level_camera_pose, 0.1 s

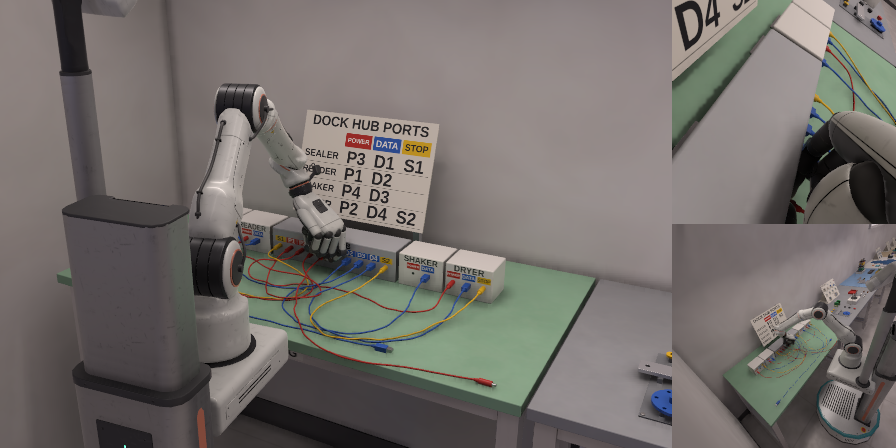R -46 800 1878, -12 98 12, 79 17 -59, 0, tips 22 55 154, 26 80 157, 9 64 89, -14 61 79, -31 59 72. Base. Camera 831, 0 35 94, 100 1 0
R489700719488598512579517441000t500500500i500500500m500500500r500500500l500500500 B500500500

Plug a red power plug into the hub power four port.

R488700719488599512579517441001t506522488i505477485l501500500
